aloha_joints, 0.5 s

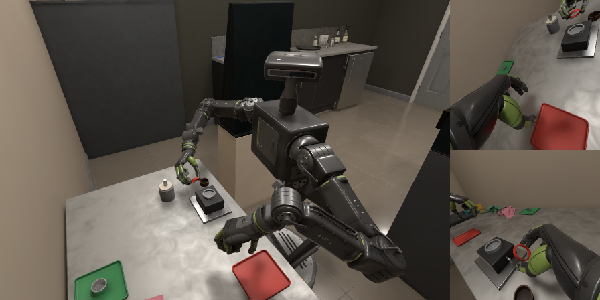R joints 64 62 -79 123 -86 20 -146, 397 -49 891, -22 76 -61, 90 41 18, 35, tips 15 22 124, 24 71 125, 6 72 125, -10 41 64, -21 40 58. L joints 1 70 26 125 90 -86 -3, 364 347 939, 1 -1 -100, -84 55 -1, 56, tips 15 -11 124, 24 -82 126, 6 -82 125, -10 -40 66, -21 -39 60. Torso joints 317. Base. Camera 542 741 1523, -29 -80 -53, -94 34 -1
[0.019, 1.216, 0.458, 2.179, 1.565, -1.499, -0.053, 0.58, 0.015, -0.011, 0.124, 0.024, -0.082, 0.126, 0.006, -0.082, 0.125, -0.010, -0.040, 0.066, -0.021, -0.039, 0.060, 1.113, 1.088, -1.378, 2.143, -1.507, 0.342, -2.541, 0.36, 0.015, 0.022, 0.124, 0.024, 0.071, 0.125, 0.006, 0.072, 0.125, -0.010, 0.041, 0.064, -0.021, 0.040, 0.058, 0.317, 0.000, 0.000, 0.000]

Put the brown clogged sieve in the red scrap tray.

[0.448, 1.325, -0.092, 2.352, 1.580, -1.341, 0.158, 0.59, 0.015, -0.011, 0.124, 0.024, -0.082, 0.126, 0.006, -0.082, 0.125, -0.010, -0.040, 0.067, -0.021, -0.039, 0.059, 1.418, 1.100, -1.369, 2.150, -1.621, 0.744, -2.391, 0.34, 0.015, 0.024, 0.124, 0.024, 0.070, 0.125, 0.007, 0.071, 0.125, -0.010, 0.041, 0.064, -0.021, 0.040, 0.058, 0.316, 0.000, 0.000, 0.000]
